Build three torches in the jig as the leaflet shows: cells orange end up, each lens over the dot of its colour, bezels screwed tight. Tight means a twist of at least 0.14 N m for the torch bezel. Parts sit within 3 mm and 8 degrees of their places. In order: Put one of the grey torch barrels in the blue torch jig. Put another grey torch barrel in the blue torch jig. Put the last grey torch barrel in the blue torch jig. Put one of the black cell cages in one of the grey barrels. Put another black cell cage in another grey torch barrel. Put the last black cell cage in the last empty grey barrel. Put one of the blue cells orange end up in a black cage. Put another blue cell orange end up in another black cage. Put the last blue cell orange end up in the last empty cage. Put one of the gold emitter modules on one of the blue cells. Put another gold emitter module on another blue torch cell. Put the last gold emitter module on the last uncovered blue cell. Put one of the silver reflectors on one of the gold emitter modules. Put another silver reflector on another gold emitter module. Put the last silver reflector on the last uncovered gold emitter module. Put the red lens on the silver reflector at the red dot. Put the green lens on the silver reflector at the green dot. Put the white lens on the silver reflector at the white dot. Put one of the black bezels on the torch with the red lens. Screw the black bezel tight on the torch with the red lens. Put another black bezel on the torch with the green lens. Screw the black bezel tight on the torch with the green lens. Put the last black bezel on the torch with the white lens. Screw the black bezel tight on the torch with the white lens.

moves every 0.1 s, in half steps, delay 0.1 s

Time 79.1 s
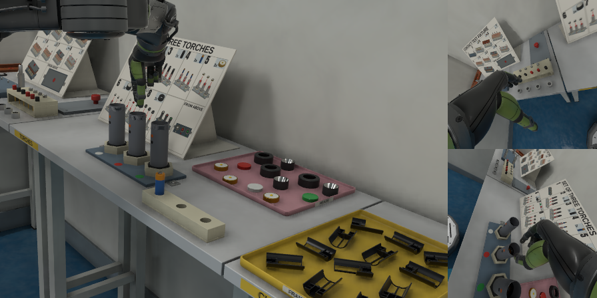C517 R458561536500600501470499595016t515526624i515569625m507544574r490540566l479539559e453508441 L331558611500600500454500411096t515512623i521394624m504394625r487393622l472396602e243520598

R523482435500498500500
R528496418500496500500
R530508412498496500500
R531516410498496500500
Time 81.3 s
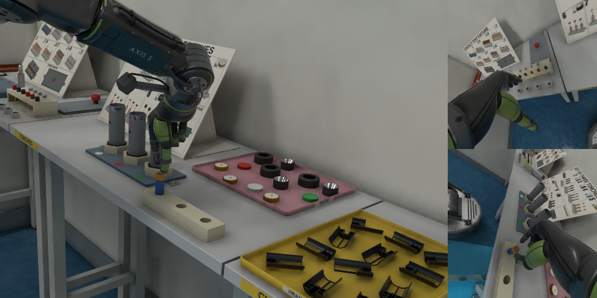C517 R476582482500600500462500592016t515526624i515569626m507544574r490540566l479539559e435503422 L331558611500600500454501411096t515512623i521394624m504394625r487393622l472396602e243520598

R500526502
R498520502
R498512502t500505500i500495500
R498506502
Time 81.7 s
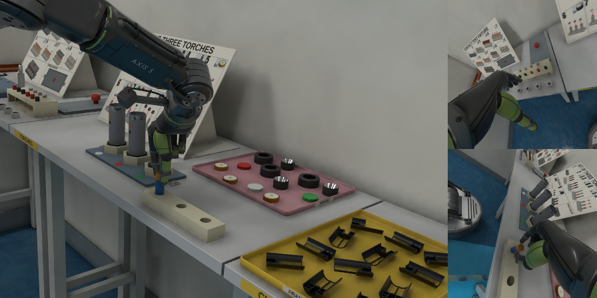C517 R476587482500600500462500592015t515526624i515568626m507544574r490540566l479539559e437504423 L331558611500600500454501411096t515512623i521394624m504394625r487393622l472396602e243520598

Ri500494500
Rt500504500i500494500
Ri500495500
Rt500503500i500499499
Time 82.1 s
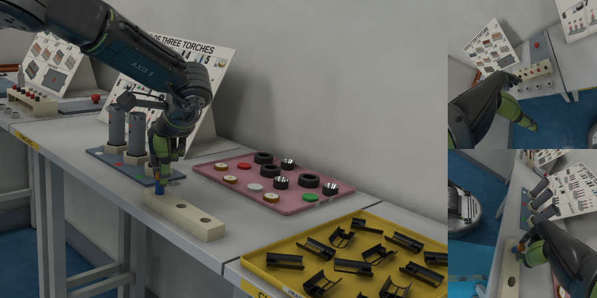C517 R476588482500600500462500592007t515531624i515562626m507544574r490540566l479539559e437504423 L331558611500600500454501411096t515512623i521394624m504394625r487393622l472396602e243520598

R500494500t501503499i501495498
R500490500t501508498i502490497m500500497r500500498l500500498
R498478500t501512496i502486496r500500497
R498460502m500500497l501500497
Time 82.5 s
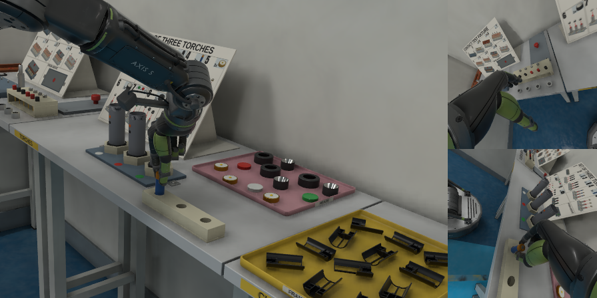C517 R476586482500600500462500592006t515531624i516560625m507544572r490540564l479539558e436504422 L331558611500600500454501411096t515512623i521394624m504394625r487393622l472396602e243520598

R496442506t501513496m500500497r500500497
R493430514m500500497r500500497l501501498
R485428527500502500500m500500497l500500498e486474497
R478434543m500500497r500500497l500500498
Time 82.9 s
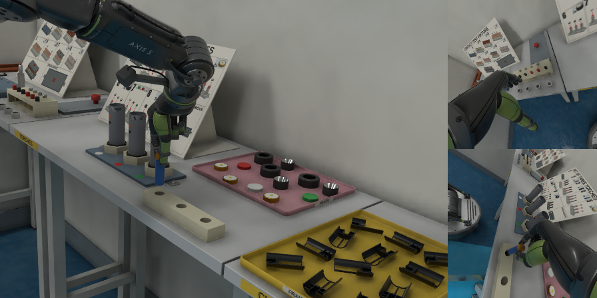C517 R475574484501600500462500592005t515532624i516560625m507544569r490540561l479540555e433499421 L331558611500600500454501411096t515512623i521394624m504394625r487393622l472396602e243520598

R471444560500502502500
R464452574m500500497r500501497l500501498
R458460584500504500500
R457468588m500500497l500501498
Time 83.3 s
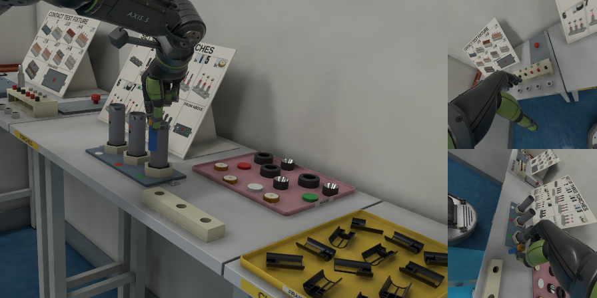C517 R468561501500600499464501593005t515532624i516560625m507544565r490541558l479541553e434496423 L331558611500600500454501411096t515512623i521394624m504394625r487393622l472396602e243520598

R455472588502504500500m500501498r499501498
R455474590
R455474588502502500500e540502540
R455474588502504502500
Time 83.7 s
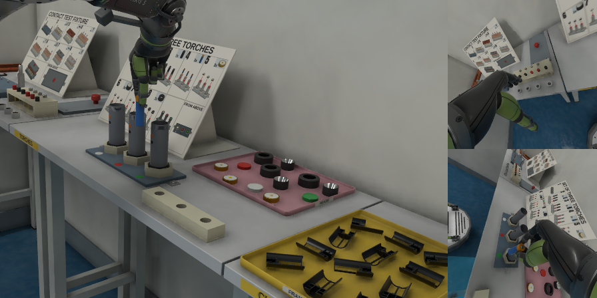C517 R459556518500600500466501594006t515532624i516560625m507545563r490542556l478541552e442497431 L331558611500600500454501411096t515512623i521394624m504394625r487393622l472396602e243519598

R455472590r500502499l500501499
R455472590500502500500
R456478584500502500500
R462486576502504500500
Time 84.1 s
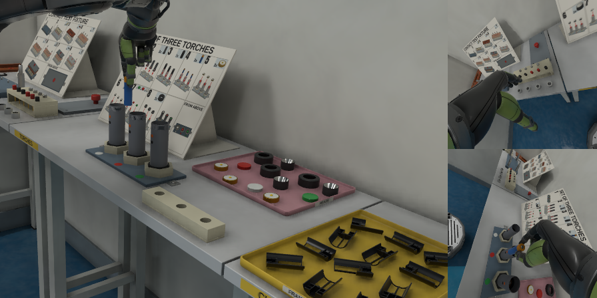C517 R450551538500600499467501595006t515532624i516560625m507545563r490543556l478542551e455508444 L331558611500600500454501411096t515512623i521394624m504394625r487393622l472396602e243519598

R467492568502504500500
R469504562
R473518551
R482526531
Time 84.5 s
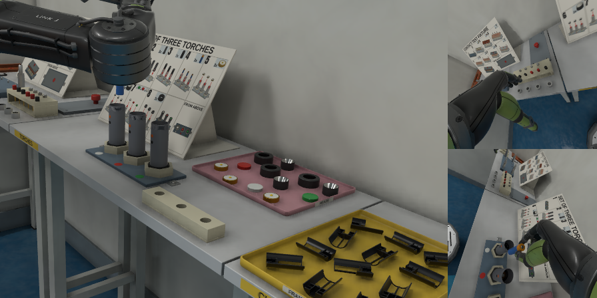C517 R443551553500600500470500595006t515532624i516560625m507545563r490543556l478542551e463532463 L331558611500600500454500411096t515512623i521394624m504394625r487393622l472396602e243519598

R491524511
R494514500
hold
hold
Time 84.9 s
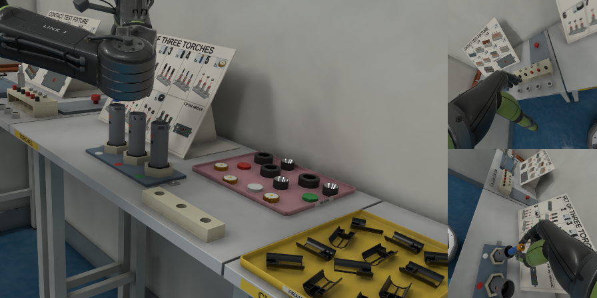C517 R442556555500600500470500595006t515532624i516560625m507545563r490543556l478542551e463534464 L331558611500600500454500411096t515512623i521394624m504394625r487393622l472396602e243519598

hold
R500506502t502511497i502489497
R500518502502502500500t502510497i502490497
R500528502504502502500
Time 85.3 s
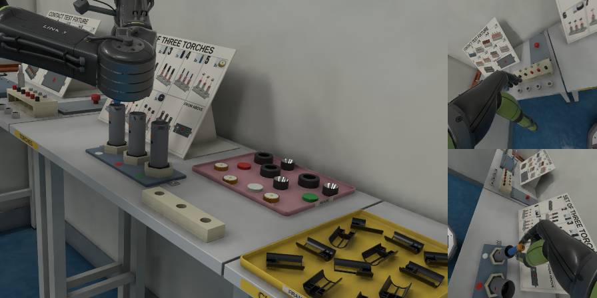C517 R442558556500600501470500595006t515532624i516560626m507545563r490543556l478542551e462534464 L331558611500600500454500411096t515512623i521394624m504394625r487393622l472396602e243519598

R500534500504500502500t501509498i501491497
R500530498
R498522498502500500500
R498516498t501509498
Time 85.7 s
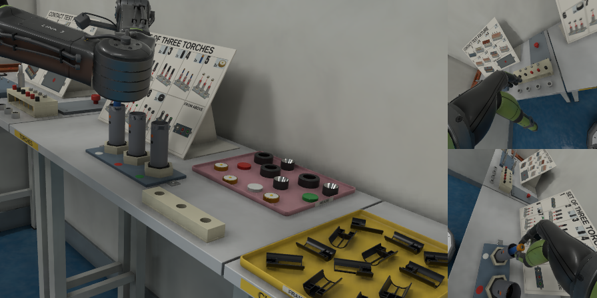C517 R442565556499600503470497595006t515532624i516560625m507545563r490543556l478542551e461534460 L331558611500600500454500411096t515512623i521394624m504394625r487393622l472396602e243519598

R498514498t501507498i501494498
R498510498t500502499i500498499
Rt500499500i500501500
Rt500497500i500503500
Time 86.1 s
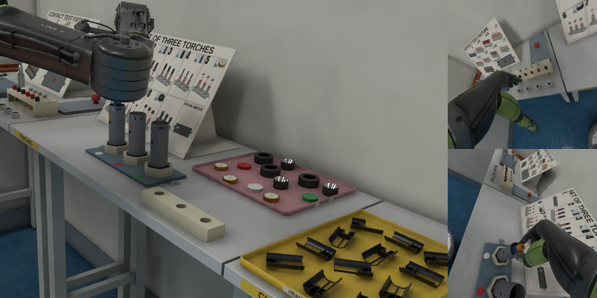C517 R442567556499600503470497595008t515530624i515561625m507545563r490543556l478542551e461534460 L331558611500600500454500411096t515512623i521394624m504394625r487393622l472396602e243519598

R500498500t500495500i499504500
Rt500496500
Rt500499500i500503500m500498503r500498504l500498503
Ri500502500m500499503
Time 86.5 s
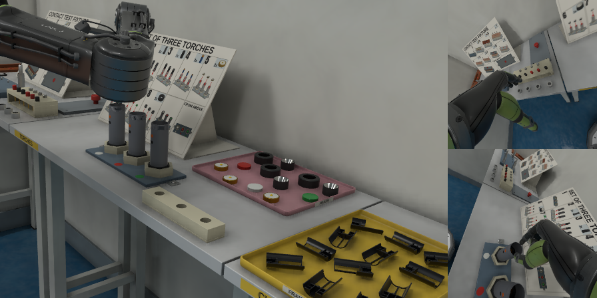C517 R442567556499600503470497595014t515526624i515565625m507545564r490543556l478542551e461534460 L331558611500600500454500411096t515512623i521394624m504394625r487393622l472396602e243519598

R498496498m499499507r500498507l501498506
R498490498r500500504l501500504
R498482498r500500504l501500502
R498480500m500500502l500500502
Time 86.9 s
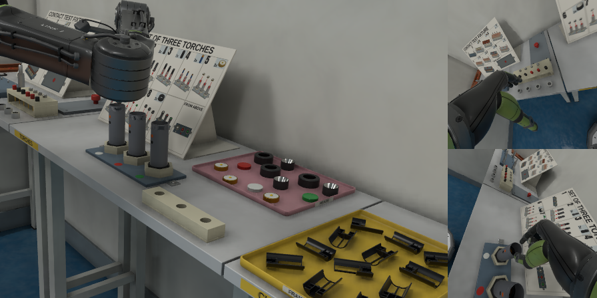C517 R442566556499600503470497595013t515527624i515567626m506544570r490541563l479540557e461534460 L331558611500600500454500411096t515512623i521394624m504394625r487393622l472396602e243519598

R498482500m500500502r500500502
R498488498m500500502r500500502
R500494498m500500502l500500501
Rm500500502r500499501
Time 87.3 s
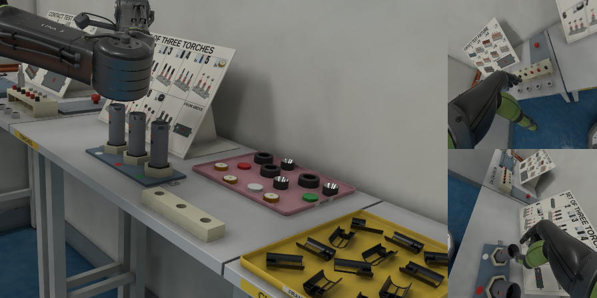C517 R442563556499600503470497595013t515527624i515567626m506543573r490541565l478540558e462534460 L331558611500600500454500411096t515512623i521394624m504394625r487393622l472396602e243519598

Rm500500502r500499501l501500501
hold
Rt500496501i500506501
Rt500484502i499518502
Rt500471501i500529500
Rt500467498i500531497
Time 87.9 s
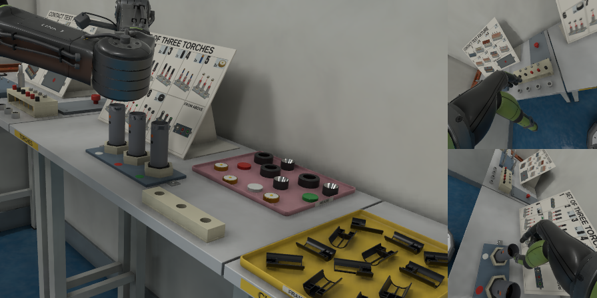C517 R442563556499600503470497595036t515513626i515584627m506543574r490540566l479540559e462534460 L331558611500600500454500411096t515512623i521394624m504394625r487393622l472396602e243519598

Rt500475496i501522496
Rt500487497
hold
hold
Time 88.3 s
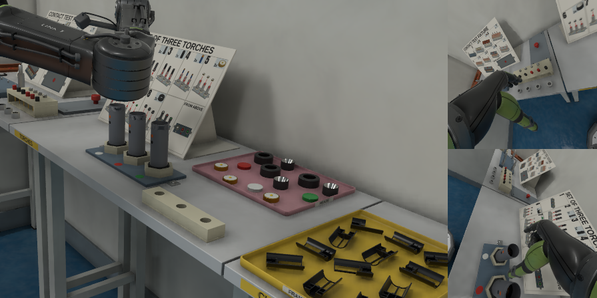C517 R442563556499600503470497595072t515488623i515606624m506543574r490540566l479540559e462534460 L331558611500600500454500411096t515512623i521394624m504394625r487393622l472396602e243519598

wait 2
B498495500
B495483500
B491470501
B488459501
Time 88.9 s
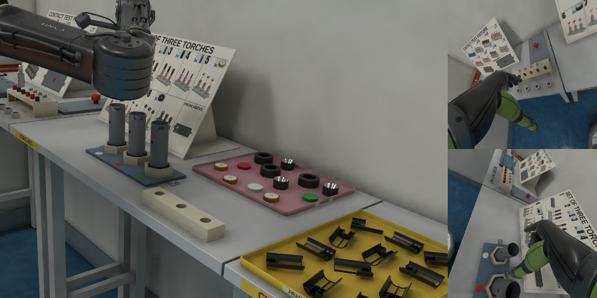C517 R444563554500600502470498595072t515488623i515606624m506543574r490540566l479540559e467534455 L333559609501600500454500411096t515512623i521394624m504394625r487393622l472396602e248519593

B486451501
B485447501
B484448501
B486453501
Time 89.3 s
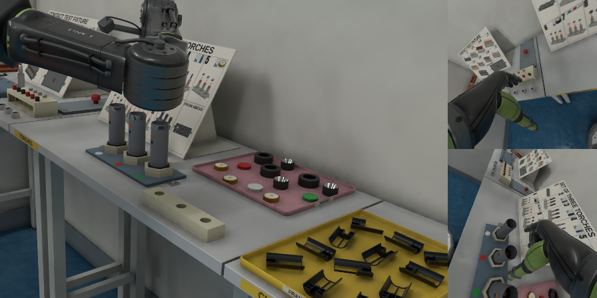C517 R464564535499600503470497595072t515488623i515606624m506543574r490540566l479540559e484534440 L353558590500600501454501411096t515512623i521394624m504394625r487393622l472396602e265519577

B488460500
B492471500
B496485500
hold
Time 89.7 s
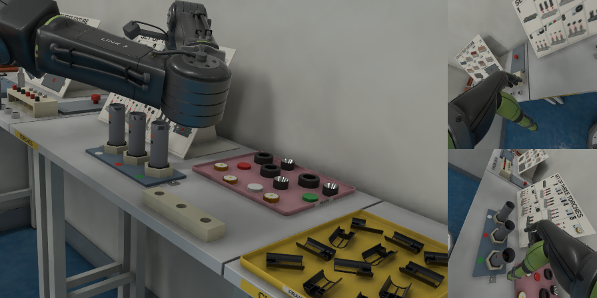C517 R474563525499600503470497595072t515488623i515606624m506543574r490540566l479540559e494534431 L363558580500600501455501411096t515512623i521394624m504394625r487393622l472396602e274519567

hold
hold
hold
hold
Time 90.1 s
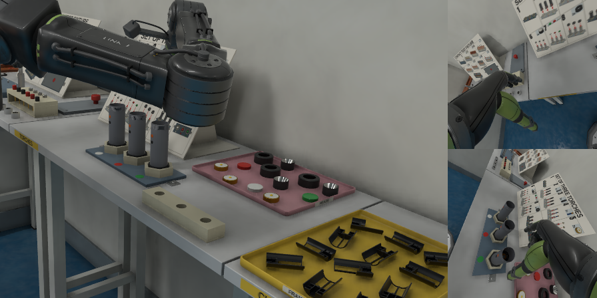C517 R473563527499600503470497595072t515488623i515606624m506543574r490540566l479540559e493534431 L362558581501600500455500411096t515512623i521394624m504394625r487393622l472396602e274519567

hold
hold
hold
hold
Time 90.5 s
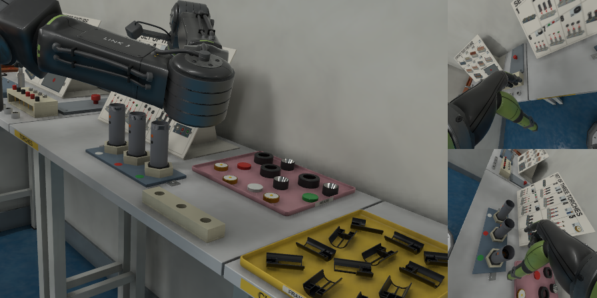C517 R474563526499600503470497595072t515488623i515606624m506543574r490540566l479540559e493534430 L362558581500600500455500411096t515512623i521394624m504394625r487393622l472396602e274519567

hold
hold
hold
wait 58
R504486498t500512502i499488502
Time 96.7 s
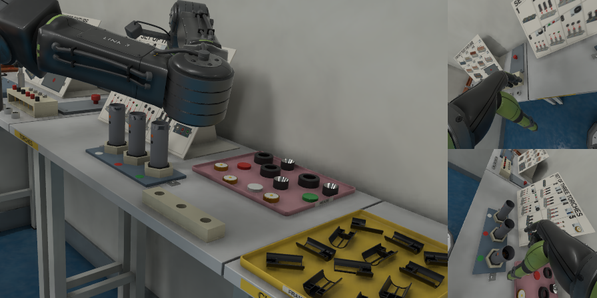C517 R473563526499600503470497595072t515488623i515606624m506543574r490540566l479540559e493534431 L362558581500600500455500411096t515512623i521394624m504394625r487393622l472396602e274519567

R512476495t500516500i499482498
R536482490500498500500t500515497i500484496
R559494485500496500500t500511492i500487487
R577510482498494500500t501512485i502488485
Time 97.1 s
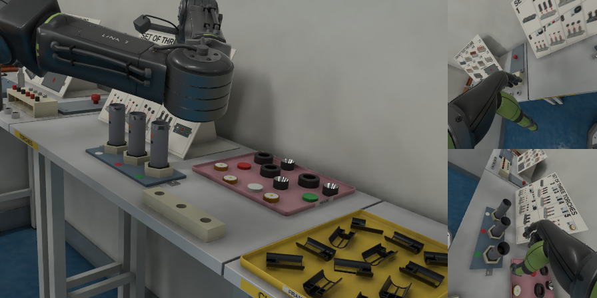C517 R483561524499600502468497595040t515508619i515582616m506543574r490540566l479540559e493531428 L362558581500600500455500411096t515512623i521394624m504394625r487393622l472396602e274519567

R587522481498492498500t501510486i501490488
R585534482498490498500t500505491i501497494
R575542482500492498500t500502497i500500499
R561554483500492498500t500504499i500498500m500500499r500500499l500500499
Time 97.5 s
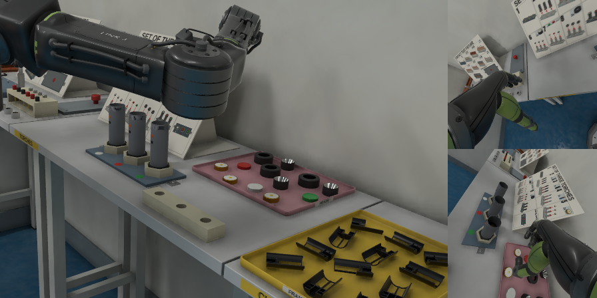C517 R501569520499600502461498592029t516516608i516576607m506543574r490540566l479540559e493531427 L362558581500600500455500411096t515512623i521394624m504394625r487393622l472396602e274519567

R549562487498492498500t500503499i500499500m500501500r500501500l500499500
R540574490498492498500t500501500i500498500m500500499r500500499
R530584492498492498500t500500499i500501500m500500501r500500501
R518582495498494498500
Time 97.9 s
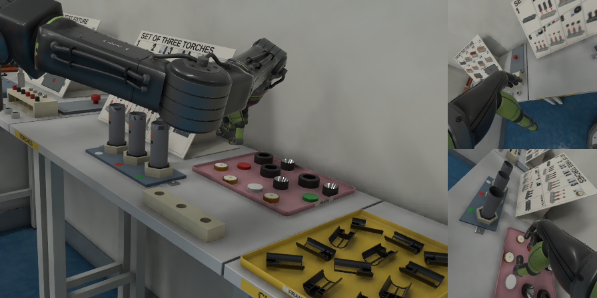C517 R509584518500600500456499590026t516518607i516575607m506544574r490540566l479539559e492538430 L362558581500600500455500411096t515512623i521394624m504394625r487393622l472396602e274519567

R508570498500496498500i500501500
R502550498
R500532498
R498514498
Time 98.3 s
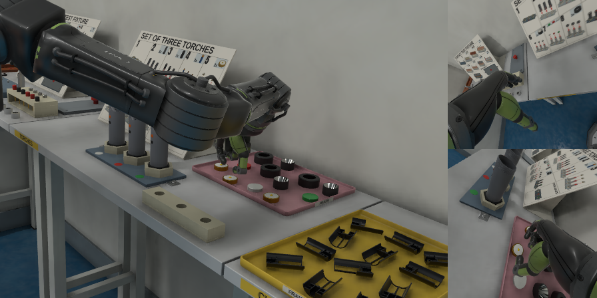C517 R511597517500600500455500589027t516518606i516576607m506543575r490540566l479539559e491544431 L362558581500600500455500411096t515512623i521394624m504394625r487393622l472396602e274519567

hold
R498496500
hold
hold
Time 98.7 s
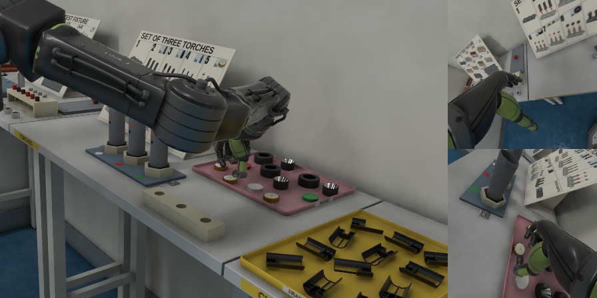C517 R511597517500600500455500589027t516518606i516576607m506543575r490540566l479539559e491544431 L362558581500600500455500411096t515512623i521394624m504394625r487393622l472396602e274519567

hold
R500508502
R502518504
R502520502
R502516500t501505500i501495500
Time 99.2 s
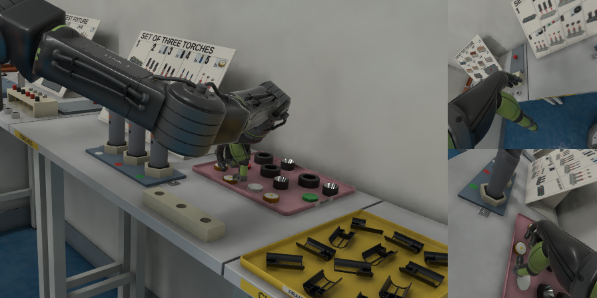C517 R511601518500600500455500589027t516518606i516576607m506543575r490540566l479539559e490546432 L362558581500600500455500411096t515512623i521394624m504394625r487393622l472396602e274519567

R500510500t501510500
Rt501509500i500495500
R498498498t500501500i500495500
Rt500494500i500499500
